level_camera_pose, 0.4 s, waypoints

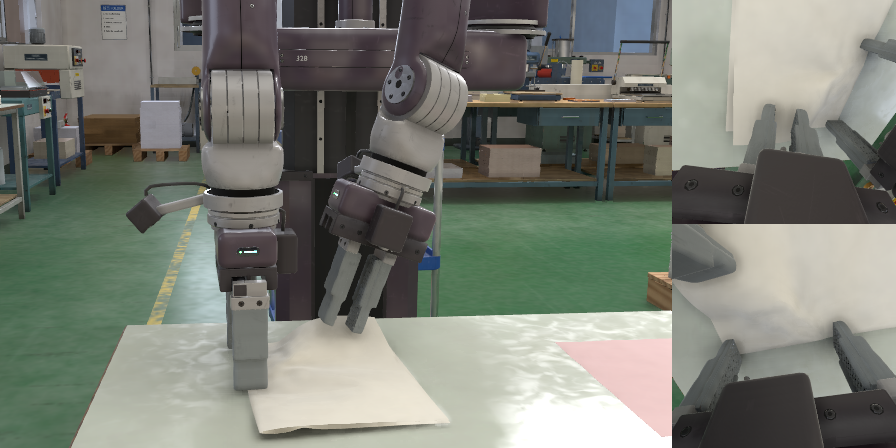R -81 260 693, 0 100 0, 18 0 -98, 94. L 9 236 740, -34 94 -10, -91 -35 -23, 19. Camera 1073, 0 20 98, 100 -1 0
R480565423500600500518500402094 L502559435466594490409465477019

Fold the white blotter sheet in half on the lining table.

R480558423500600499518499402094 L514541437479598495405479476088
